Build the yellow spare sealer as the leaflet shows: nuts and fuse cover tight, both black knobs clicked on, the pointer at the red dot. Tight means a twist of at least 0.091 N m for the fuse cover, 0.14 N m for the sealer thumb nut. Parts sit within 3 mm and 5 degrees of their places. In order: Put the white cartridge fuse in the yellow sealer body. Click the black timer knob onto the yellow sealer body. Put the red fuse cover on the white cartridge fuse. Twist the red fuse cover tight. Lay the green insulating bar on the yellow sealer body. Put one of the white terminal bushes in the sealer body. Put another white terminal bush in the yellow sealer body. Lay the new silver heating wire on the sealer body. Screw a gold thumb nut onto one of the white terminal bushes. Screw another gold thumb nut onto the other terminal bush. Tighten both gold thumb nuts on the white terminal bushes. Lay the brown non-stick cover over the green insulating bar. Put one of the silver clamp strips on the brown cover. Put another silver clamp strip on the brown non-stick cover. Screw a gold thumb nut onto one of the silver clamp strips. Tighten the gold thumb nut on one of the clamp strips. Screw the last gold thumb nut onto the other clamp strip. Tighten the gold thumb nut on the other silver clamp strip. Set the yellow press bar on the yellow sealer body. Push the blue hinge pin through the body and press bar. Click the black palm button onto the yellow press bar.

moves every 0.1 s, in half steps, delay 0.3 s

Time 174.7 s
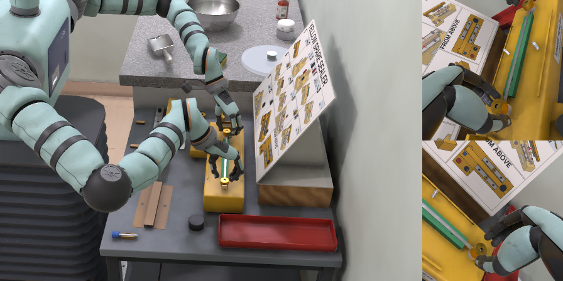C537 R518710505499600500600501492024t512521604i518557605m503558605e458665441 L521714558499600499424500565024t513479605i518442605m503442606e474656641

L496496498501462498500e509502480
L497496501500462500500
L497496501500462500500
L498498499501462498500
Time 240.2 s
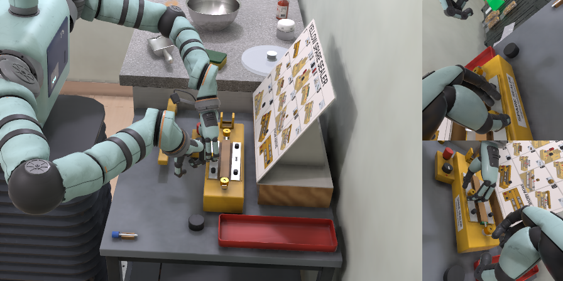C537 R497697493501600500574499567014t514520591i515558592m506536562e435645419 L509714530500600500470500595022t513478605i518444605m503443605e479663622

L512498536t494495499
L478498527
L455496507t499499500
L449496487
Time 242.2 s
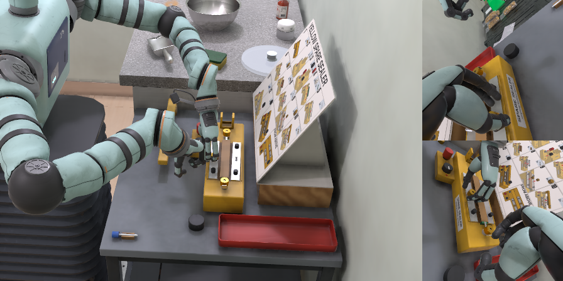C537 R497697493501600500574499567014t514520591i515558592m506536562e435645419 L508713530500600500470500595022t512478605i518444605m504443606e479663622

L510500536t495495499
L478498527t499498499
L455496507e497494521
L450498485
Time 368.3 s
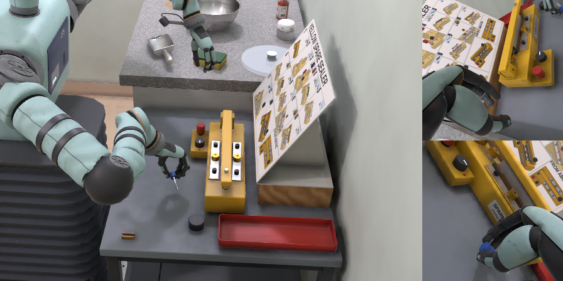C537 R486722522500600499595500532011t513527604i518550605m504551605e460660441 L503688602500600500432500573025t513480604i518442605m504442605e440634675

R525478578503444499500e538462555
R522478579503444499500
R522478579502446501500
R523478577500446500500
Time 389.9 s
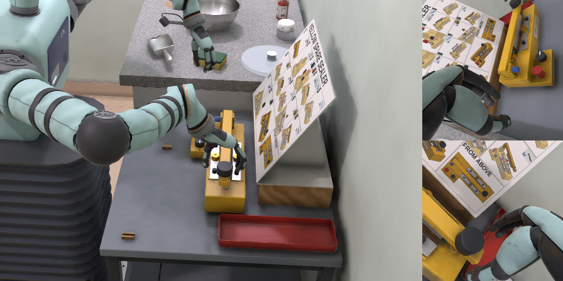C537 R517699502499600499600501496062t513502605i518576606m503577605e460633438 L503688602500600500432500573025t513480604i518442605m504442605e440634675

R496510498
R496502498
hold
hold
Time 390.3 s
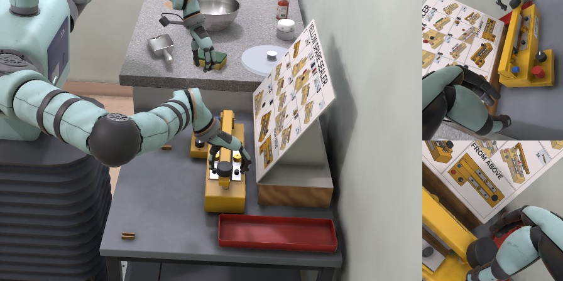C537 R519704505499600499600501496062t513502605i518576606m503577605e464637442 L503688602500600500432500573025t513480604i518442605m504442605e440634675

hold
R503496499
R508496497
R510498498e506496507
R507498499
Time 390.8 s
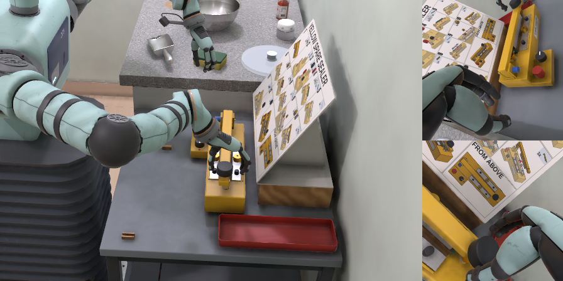C537 R519704505499600499600501496062t513502605i518576606m503577605e464638442 L503688602500600500432500573025t513480604i518442605m504442605e440634675

R505496498
R505496498
hold
hold
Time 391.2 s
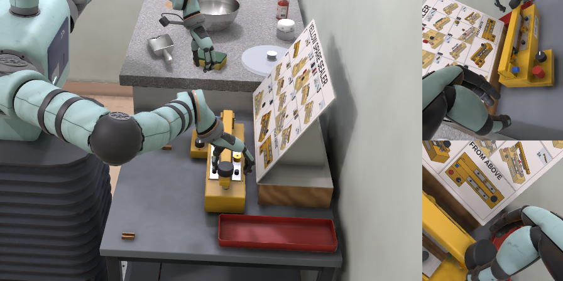C537 R522704505499600499600501496062t512502605i518576606m503577605e464637443 L503688602500600500432500573025t513480604i518442605m504442605e440634675

R487490499
R479478497t500500499
R482458487
R483444474
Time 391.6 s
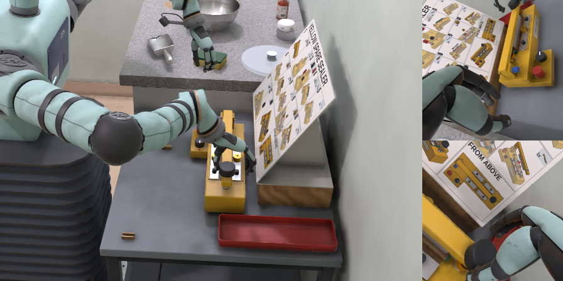C537 R522704505499600499600501496062t512502605i518576606m503577605e465637443 L503688602500600500432500573025t513480604i518442605m504442605e440634675

R470450451
R455464432
R448476427
R449484430
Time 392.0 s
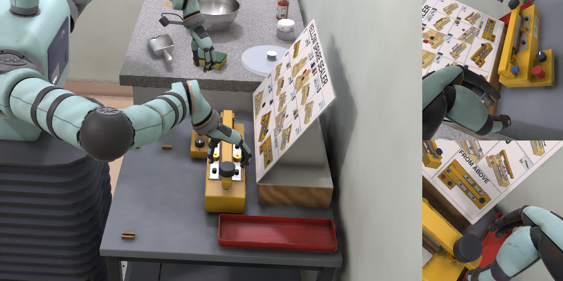C537 R518695501500600499600500496062t513502604i518576606m503577605e461632439 L503688602500600500432500573025t513480604i518442605m504442605e440634675

R457488442
R464490454
R475492468
R483496479
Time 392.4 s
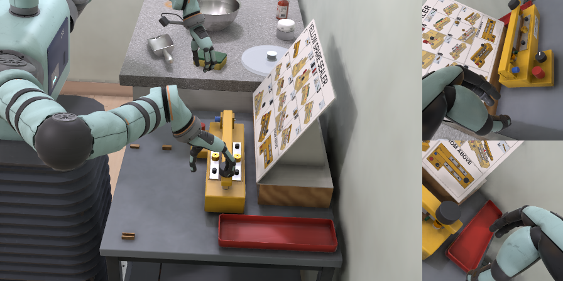C537 R508690486500600500600500496062t512502604i518576606m503577605e446627427 L503688602500600500432500573025t513480604i518442605m504442605e440634675

hold
hold
hold
hold
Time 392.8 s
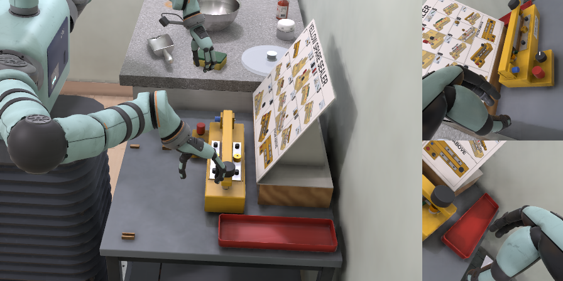C537 R503689480500600500600500496062t512502604i518576606m503577605e437626422 L503688602500600500432500573025t513480604i518442605m504442605e440634675

hold
hold
hold
hold
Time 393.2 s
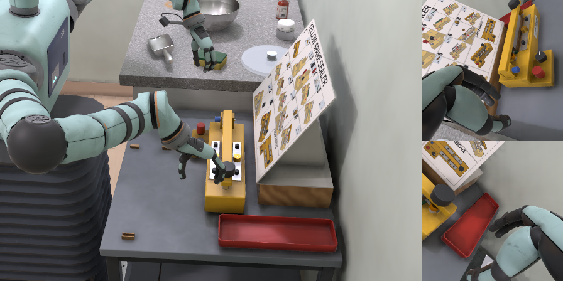C537 R503689480499600500600501496062t512502604i518576606m503577605e437625422 L503688602500600500432500573025t513480604i518442605m504442605e440634675

hold
hold
hold
hold
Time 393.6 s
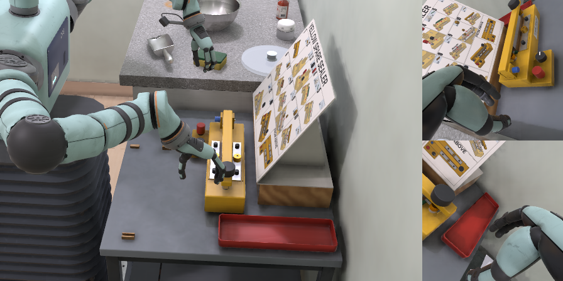C537 R503689480499600499600501496062t512502604i518576606m503577605e437625422 L503688602500600500432500573025t513480604i518442605m504442605e440634675

done
